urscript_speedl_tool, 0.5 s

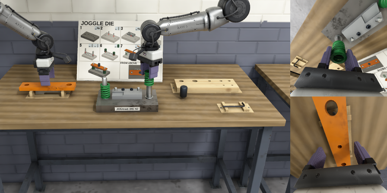R -419 563 1303, 2 100 -2, 5 -2 -100, 80. L 24 492 1213, 0 100 0, -64 0 77, 39. Base. Camera 636, 1 44 90, 100 -2 0

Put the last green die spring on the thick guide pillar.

speedl(in_tool([0.000, 0.000, 0.000, 0.00, 0.00, 0.00]), a=5) # right
rq_move(37) # right
speedl(in_tool([0.001, -0.001, 0.097, 0.00, 0.00, 0.00]), a=5) # left
rq_move(176) # left
set_base([0.000, 0.000, 0.000])
